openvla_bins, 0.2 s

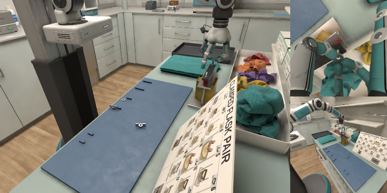R 321 -171 810, 4 83 55, 88 23 -42, 16, tips 0 -17 133, 99 -32 141, 9 12 132, -10 13 133, -89 -29 145. Base. Camera 496, -4 -84 -54

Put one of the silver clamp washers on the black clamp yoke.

128 131 129 128 128 128 3 128 128 128 128 128 128 128 128 128 128 128 128 128 128 128 128 128 128
